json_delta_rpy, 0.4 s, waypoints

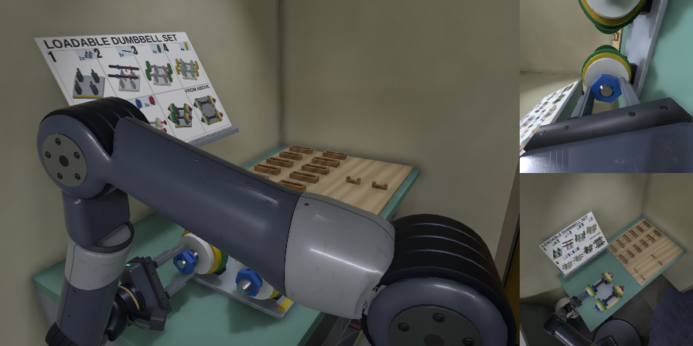R 515 -109 85, 0 -100 0, -34 0 -94, 47. Base. Camera 33 302 517, 53 -76 -37, -83 -56 -3

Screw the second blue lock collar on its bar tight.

{"arm": {"position": {"x": 0.1, "y": 0.0, "z": 0.3}, "rotation": {"roll": -0.2, "pitch": -11.1, "yaw": 0.0}, "grip": 0.33}, "base": {"forward": -0.3, "left": -0.1, "turn_left": 0.0}}
